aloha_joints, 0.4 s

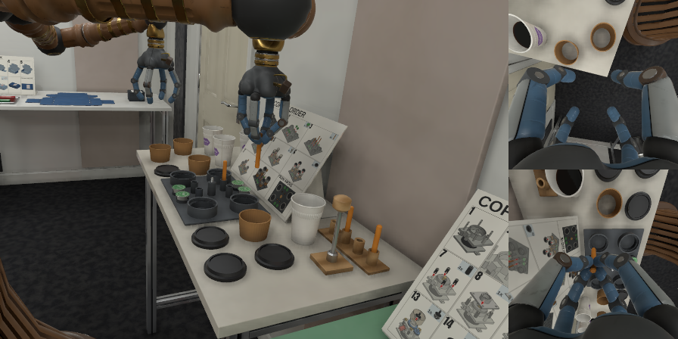R joints 41 91 -91 110 90 -89 -65, 639 -130 218, 1 -1 -100, -70 71 -1, 7, tips 0 -13 177, 13 0 177, 0 13 177, -13 0 177. L joints 89 74 -81 126 83 -106 94, 483 480 217, 0 0 -100, -51 -86 0, 96, tips 0 58 179, 58 0 179, 0 -57 179, -57 0 179. Torso joints 404. Base. Camera 222 -972 453, 41 85 -33, 91 -41 9
[1.553, 1.299, -1.405, 2.203, 1.443, -1.857, 1.646, 0.49, 0.000, 0.058, 0.179, 0.058, 0.000, 0.179, 0.000, -0.057, 0.179, -0.057, 0.000, 0.179, 0.711, 1.587, -1.580, 1.918, 1.571, -1.556, -1.140, 0.03, 0.000, -0.013, 0.177, 0.013, 0.000, 0.177, 0.000, 0.013, 0.177, -0.013, 0.000, 0.177, 0.404, 0.000, 0.000, 0.000]

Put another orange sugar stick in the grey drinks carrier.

[1.552, 1.300, -1.404, 2.204, 1.444, -1.857, 1.648, 0.49, 0.000, 0.058, 0.178, 0.058, 0.000, 0.179, 0.000, -0.057, 0.179, -0.057, 0.000, 0.179, 0.557, 1.548, -1.629, 1.920, 1.522, -1.522, -0.984, 0.00, 0.000, -0.004, 0.172, -0.001, 0.000, 0.168, 0.000, -0.001, 0.169, 0.002, 0.000, 0.168, 0.404, 0.000, 0.000, 0.000]
